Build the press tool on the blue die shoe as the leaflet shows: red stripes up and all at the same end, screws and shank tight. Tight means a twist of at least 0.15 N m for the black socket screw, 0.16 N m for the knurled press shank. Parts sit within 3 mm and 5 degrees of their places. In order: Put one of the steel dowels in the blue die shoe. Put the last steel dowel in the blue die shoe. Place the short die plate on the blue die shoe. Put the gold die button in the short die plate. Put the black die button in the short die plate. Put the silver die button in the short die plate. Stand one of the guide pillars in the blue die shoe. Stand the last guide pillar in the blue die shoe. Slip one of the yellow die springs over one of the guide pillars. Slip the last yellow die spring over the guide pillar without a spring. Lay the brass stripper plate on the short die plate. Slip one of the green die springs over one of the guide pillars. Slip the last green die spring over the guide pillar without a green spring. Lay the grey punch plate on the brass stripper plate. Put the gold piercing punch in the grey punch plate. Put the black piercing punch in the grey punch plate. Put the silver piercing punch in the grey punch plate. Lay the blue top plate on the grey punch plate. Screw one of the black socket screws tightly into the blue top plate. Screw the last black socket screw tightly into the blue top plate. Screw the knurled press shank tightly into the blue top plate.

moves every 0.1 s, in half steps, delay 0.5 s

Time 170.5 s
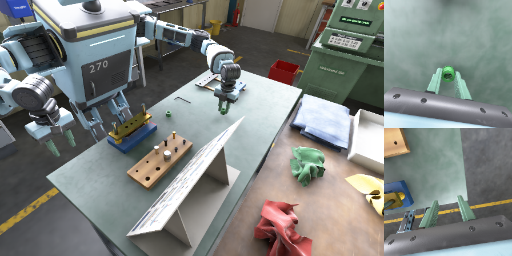C542 R401630363500600500445500416043e324574362 L544655461500600500583500444028e513592532

L402472471e500486476
L402472471
L402472471
L404470472500500500500
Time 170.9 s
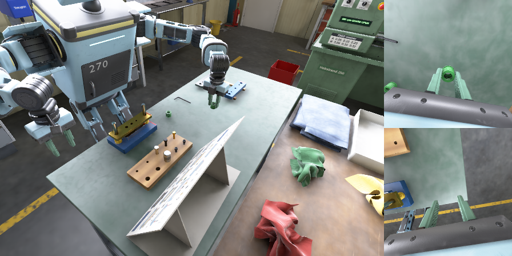C542 R401630363500600500445500416043e324574362 L526645456500600500583500444028e513589532

L404470472
L404472472
L404472472e484482443
L402472471
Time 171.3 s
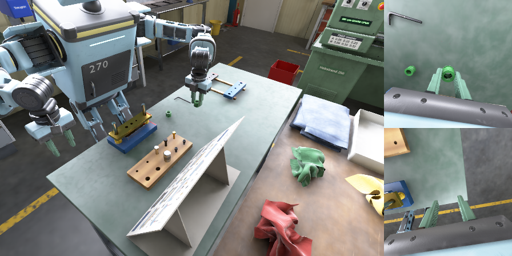C542 R401630363500600500445500416043e324574362 L505639450500600500583500444028e513586526

L402472471
L404472472
L412472472
L419476475
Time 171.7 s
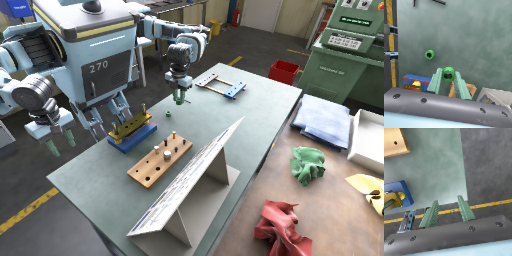C542 R401630363500600500445500416043e324574362 L486633444500600500583500443028e511585518

L439490482
L461504489
L480516495
L494518498
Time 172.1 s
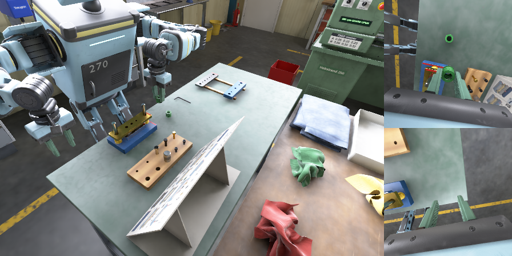C542 R401630363500600500445500416043e324574362 L465627438500600500583500444028e506581503

L498512500
L500504500
hold
hold
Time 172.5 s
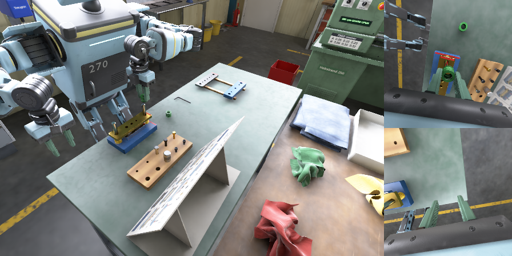C542 R401630363500600500445500416043e324574362 L451625434500600500582500443028e500581493

L500500500500502500500
hold
L500502498
L500504498e500494500
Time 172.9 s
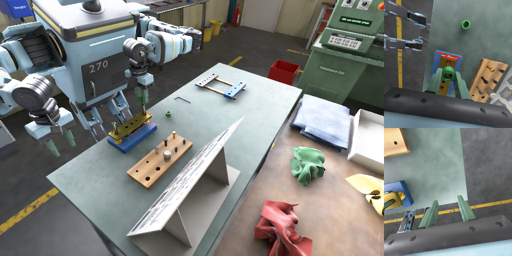C542 R401630363500600500445500416043e324574362 L451627434500600500582500443028e500582493

L500508500
L502508500
L500508500
L500508500
L500508500
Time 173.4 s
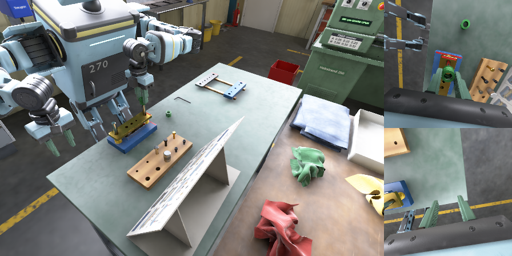C542 R401630363500600500445500416043e324574362 L451627433500600500582500443028e500581493

L500508500
L500508500
hold
hold
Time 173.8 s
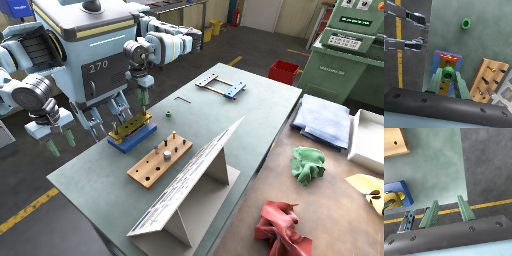C542 R401630363500600500445500416043e324574362 L451629433500600500582500443028e500582493

hold
L500514500
L498530500
L498542500
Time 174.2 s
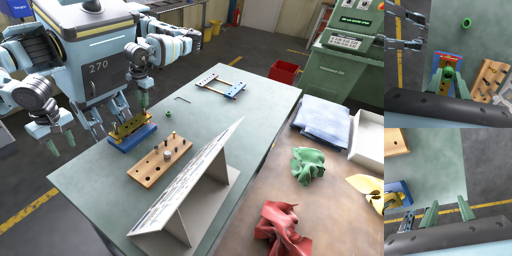C542 R401630363500600500445500416043e324574362 L451631433500600500582500443028e500583493

L500546500
L500540500
L500526500
L500514500
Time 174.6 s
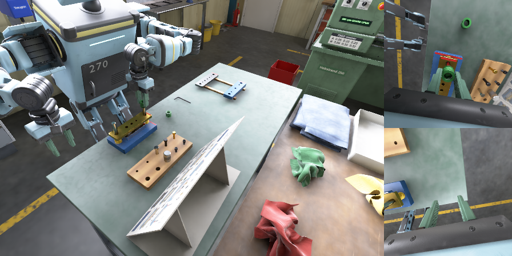C542 R401630363500600500445500416043e324574362 L451632433500600500582500443028e500583493

hold
hold
hold
R506478506500500500506 L500500500500500500540
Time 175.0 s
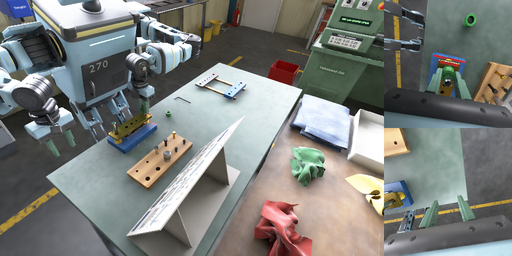C542 R401630363500600500445500416043e324574362 L451641433500600500582500443028e500589493

R515458519 L500496500500500500540
R535466544500500500496 L500478502500500500537
R554488568e561468482 L504462506
R565498580 L520460525e519474523
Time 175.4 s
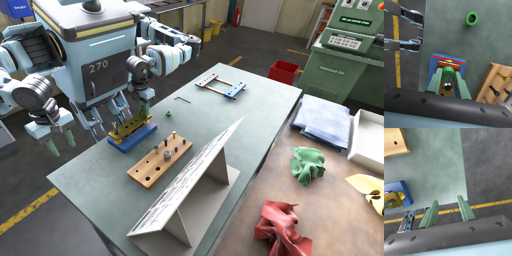C542 R401630363500600500445500416043e324574362 L451643433500600500582500443028e499590494

R567500583 L537470551
R566500587 L549484571
R564502586 L557502584
R565502584 L558506586
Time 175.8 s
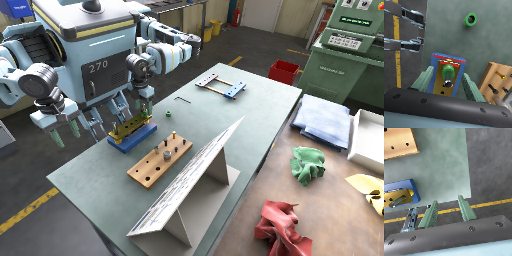C542 R408624372500600500445500416046e332569360 L451639434500600500582500443074e500588494

R567502583e604478511 L558506588
R567502583e605478519 L558506588
R567502583e604480527 L560506590
R567502585e604486535 L558508590e508496619
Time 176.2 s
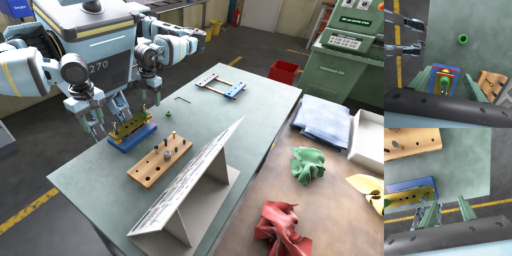C542 R421624388500600500445500416046e347564358 L459635446500600500582500443074e506585504

R567500585e600488541 L558506590e496492618
R567502583e595492546 L560506590e486494619
R565504580e591496552 L560508590e478496621
R565502582e586496558 L560506588e468494616
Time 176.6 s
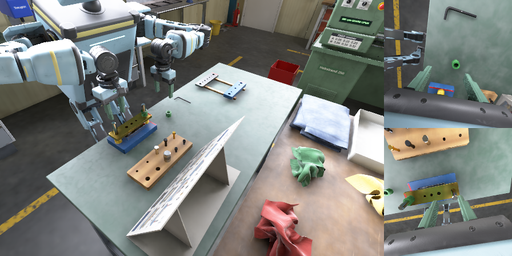C542 R435624406499600500445500416046e370559360 L472636465500600500582500443074e513586527

R565502582 L560506588e461494612
R567502583 L560506588e453492605
R565508580 L560508588e450492595
R563520578 L560506588e446486585
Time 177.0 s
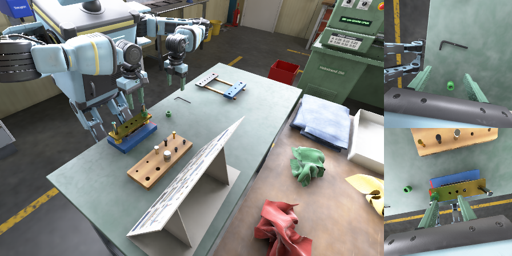C542 R449625424499600500445500416046e392557369 L485638485500600500582500443074e512585554

R555542572 L558506588
R541564551 L560504588
R522588528 L560508590
R509592509 L560508588
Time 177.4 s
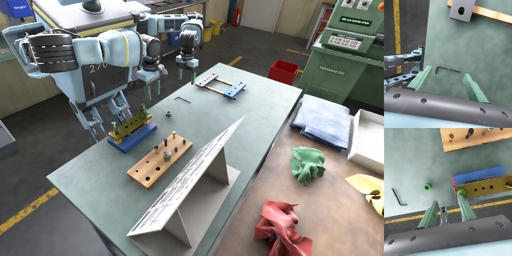C542 R466625444499600500445500416046e415557388 L500639506500600500582500443074e501583584

R502582502 L561506584
R500562500 L557506584
R500542498 L551510580
R500520498 L536522557
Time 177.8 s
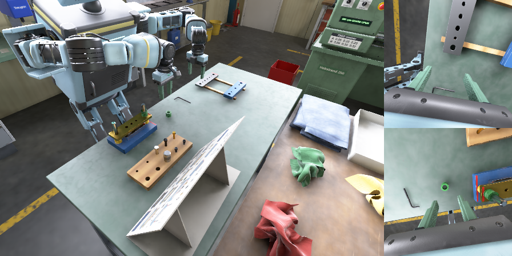C542 R474636456499600500445500416046e424563398 L511641524499600500582500443074e492582596

L520532529
L507524511
hold
hold
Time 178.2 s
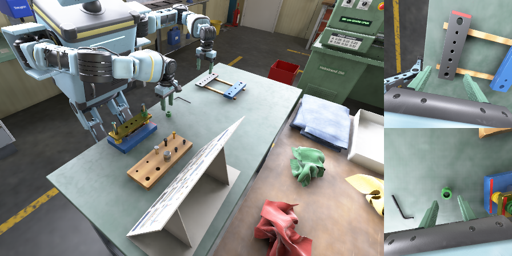C542 R475652457500600500445500416046e427573400 L524642542499600500582500443074e482580605

hold
L500500500500498500500
hold
R502504500
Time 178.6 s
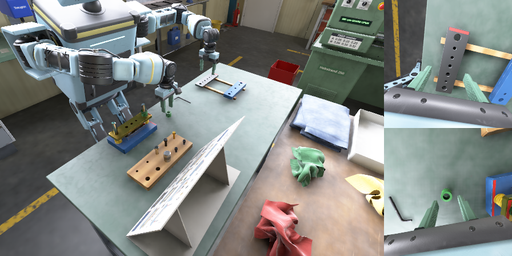C542 R475654456500600500445500416046e427574400 L528647548499600500582500443074e479580607

R506514500
R506524500
R506528500
R504526500
R502522500
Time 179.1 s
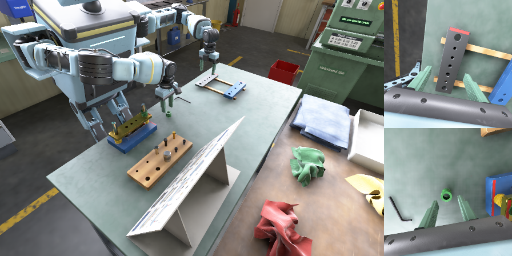C542 R475654456500600500445500416046e427574400 L528647548500600500582500443074e479580607

R500514500
R500506500
hold
hold
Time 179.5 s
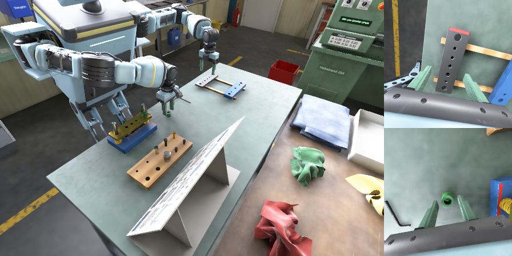C542 R476659456500600500445500416046e428577401 L528647548500600500582500443074e479580607

R500500500500500498460
R500500500500500500460
R500500500500500500460
R500500500500500500471
R500500500
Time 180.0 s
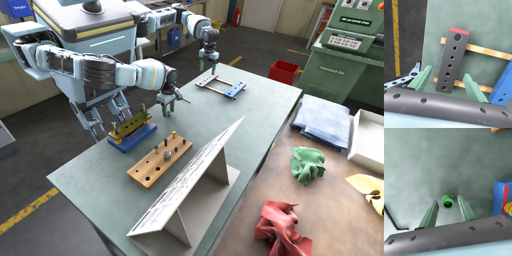C542 R476661456500600500445500416046e428579402 L528647548500600500582500443074e479580607

hold
hold
hold
R500474500
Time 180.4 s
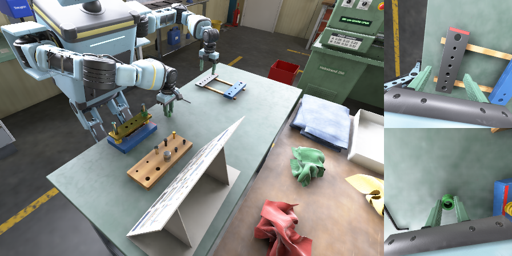C542 R476661456500600500445500416028e428579402 L528647548500600500582500443074e479580607

R500444500e494462496
R500418498e490446493
R500402500e488440493
R494398494
R485400483
R466414464
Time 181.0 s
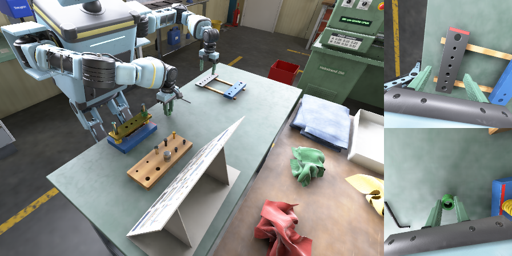C542 R476655456500600500445500416028e428575401 L528647548500600500582500443074e479580607

R450434443
R439462428
R431484419500502502500
R429494415
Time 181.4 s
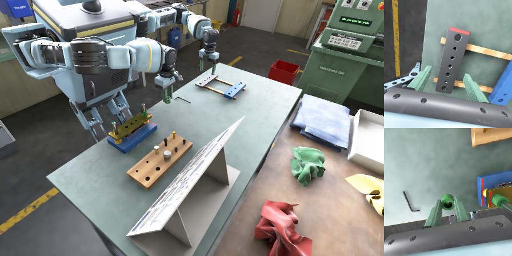C542 R475636455500600500445500416028e425566400 L528647548500600500582500443074e479580607

R429496417
R429498417500502502500
R429498417e406498442
R429500417500502500500e401500449
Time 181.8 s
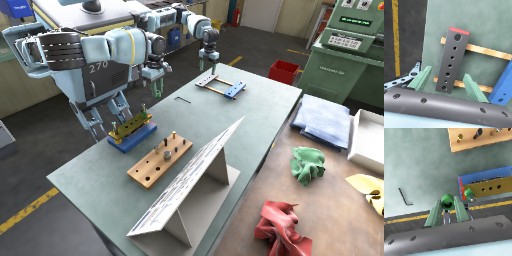C542 R462624440501600500445500417028e411556383 L528647548500600500582500443074e479580607

R431500417
R433500421
R438502430500502502500
R455506449
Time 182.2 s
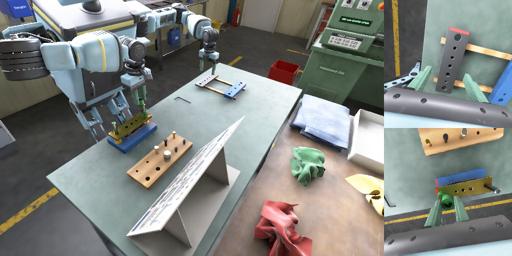C542 R449623424500600500444500417028e397557372 L528647548500600500582500443074e479580607

R472514468
R487520485 L502500500
R496520496
R500512500
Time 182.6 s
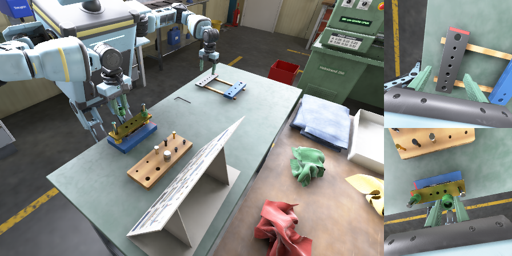C542 R433623405501600501443501418028e369559360 L527647548500600500582500443074e479579607

hold
hold
hold
R502500502
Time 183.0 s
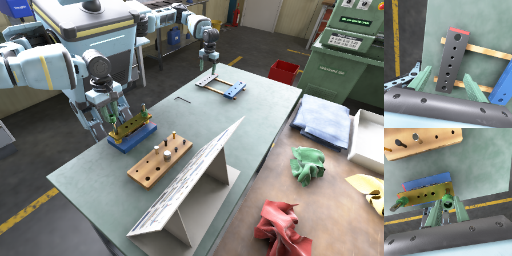C542 R429626401500600500443500418028e364562359 L528647548500600500582500443074e479579607

hold
R502498502
hold
R502502500
R500504500
R500506500
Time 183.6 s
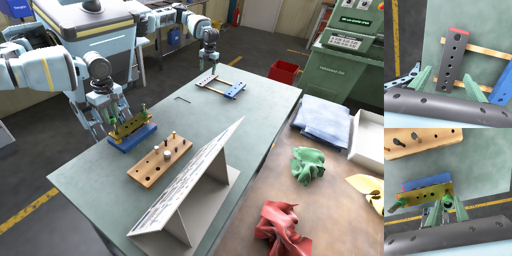C542 R429627401500600500443500418028e364563359 L528647548500600500582500443074e479579607

R500508500
R500508500
R500508500e504496502
R500508500
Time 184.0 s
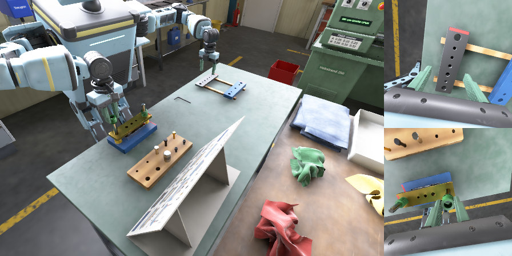C542 R429627401500600500443500418028e365562359 L528647548500600500582500443074e479579607

R500508500
hold
hold
hold
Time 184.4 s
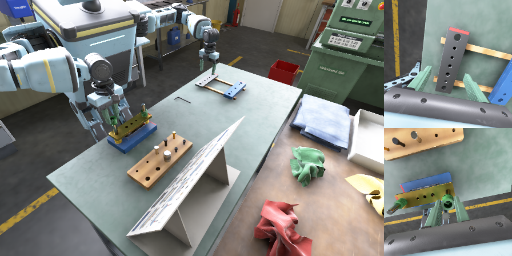C542 R429629401500600500443500418028e365563359 L528647548500600500582500443074e479580607

R500514500
R500532500
R500544500
R500546500
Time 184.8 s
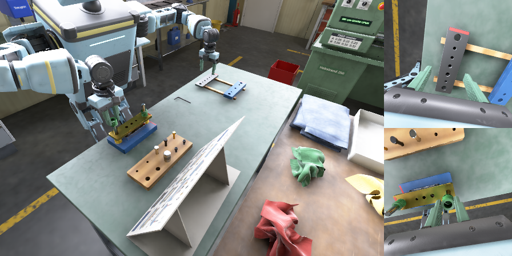C542 R429631401500600500443500418028e365563359 L528647548500600500582500443074e479580607

R500538500
R500526500
R500514500
hold
